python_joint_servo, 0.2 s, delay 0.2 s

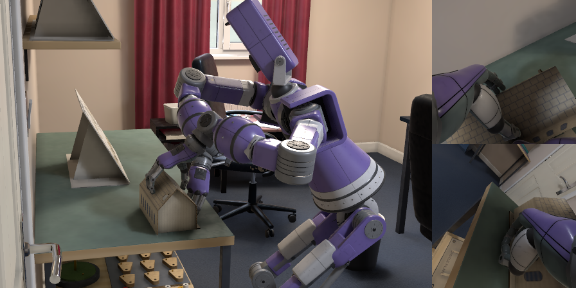R joints 136 -1 -117 105 51 -34 47, 415 196 819, 25 0 -97, 13 99 4, 0, tips 16 41 106, 19 51 108, 7 45 63, -10 42 54. L joints 102 71 -65 132 52 -75 75, 498 218 917, 11 -16 -98, -98 -17 -8, 77, tips 15 1 124, 21 -91 125, 4 -90 125, -12 -92 122. Torso joints 328. Base. Camera 639 1829 1460, -17 -95 -25, -99 16 3
right.servo_j([2.367, -0.014, -2.050, 1.836, 0.894, -0.588, 0.815])
right.gripper.move(0.000)
right.move_thumb(0.016, 0.041, 0.106)
right.move_index(0.019, 0.051, 0.108)
right.move_middle(0.007, 0.045, 0.063)
right.move_ring(-0.010, 0.042, 0.054)
left.servo_j([1.778, 1.235, -1.137, 2.307, 0.907, -1.315, 1.306])
left.gripper.move(0.077)
left.move_thumb(0.015, 0.001, 0.124)
left.move_index(0.021, -0.091, 0.125)
left.move_middle(0.004, -0.090, 0.125)
left.move_ring(-0.012, -0.092, 0.122)
torso.move(0.328)
base.move(0.000, 0.000, 0.000)

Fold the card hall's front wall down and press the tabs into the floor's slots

right.servo_j([2.374, 0.008, -2.029, 1.903, 0.878, -0.634, 0.849])
right.move_thumb(0.019, 0.050, 0.101)
right.move_index(0.021, 0.042, 0.102)
right.move_ring(-0.010, 0.043, 0.055)
left.servo_j([1.744, 1.229, -1.161, 2.295, 0.873, -1.285, 1.315])
left.gripper.move(0.063)
left.move_thumb(0.013, -0.010, 0.125)
left.move_middle(0.005, -0.082, 0.126)
